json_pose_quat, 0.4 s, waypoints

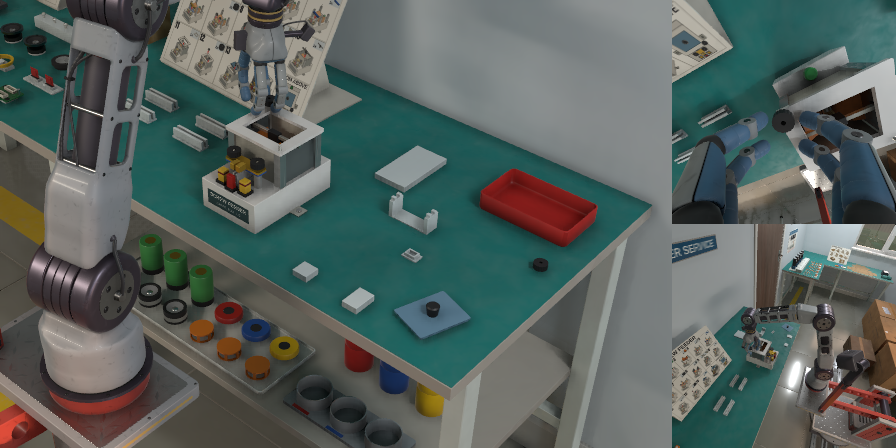R 800 96 152, -7 3 -100, -45 -89 0, 34, tips 19 -25 147, 18 25 146, -18 25 147, -18 -25 147. Base. Camera -389 -1053 1100, 62 51 -59, 64 -76 2
{"arm": {"position": [0.800, 0.096, 0.152], "rotation": [0.008, -0.972, 0.231, 0.036], "gripper": 0.034, "thumb": [0.019, -0.025, 0.147], "index": [0.018, 0.025, 0.146], "middle": [-0.018, 0.025, 0.147], "ring": [-0.018, -0.025, 0.147]}, "base": [0.000, 0.000, 0.000]}

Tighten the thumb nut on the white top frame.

{"arm": {"position": [0.797, 0.088, 0.152], "rotation": [-0.001, -0.999, -0.008, 0.036], "middle": [-0.018, 0.025, 0.146], "ring": [-0.018, -0.024, 0.146]}}
